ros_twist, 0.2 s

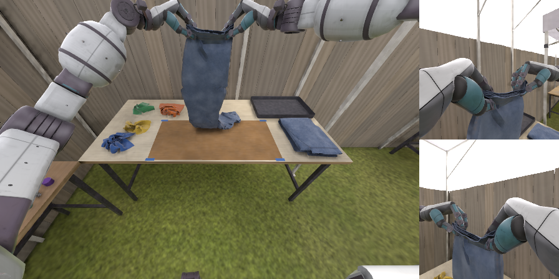R 853 -74 1453, 19 77 -60, 75 28 60, 1, tips 15 44 154, 26 64 155, 6 67 156. L 856 70 1451, 19 -77 -61, -76 28 -59, 1, tips 21 -44 154, 31 -65 156, 6 -64 155. Base. Head 0 45. Camera 116 0 1546, 71 0 -71, 0 -100 0

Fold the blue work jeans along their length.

right_twist: {linear: {x: 0.000, y: 0.000, z: 0.000}, angular: {x: 0.00, y: 0.00, z: 0.00}}
right_gripper: {position: 0.000}
right_thumb: {thumb_x: 0.000, thumb_y: 0.000, thumb_z: 0.000}
right_index: {index_x: 0.000, index_y: 0.000, index_z: 0.000}
right_middle: {middle_x: 0.000, middle_y: 0.000, middle_z: 0.000}
left_twist: {linear: {x: 0.000, y: 0.000, z: 0.000}, angular: {x: 0.00, y: 0.00, z: 0.00}}
left_gripper: {position: 0.000}
left_thumb: {thumb_x: 0.000, thumb_y: 0.000, thumb_z: 0.000}
left_index: {index_x: 0.000, index_y: 0.000, index_z: 0.000}
left_middle: {middle_x: 0.000, middle_y: 0.000, middle_z: 0.000}
cmd_vel: {linear: {x: 0.000, y: 0.000}, angular: {z: 0.00}}
head: {pan: 0.00, tilt: 0.00}
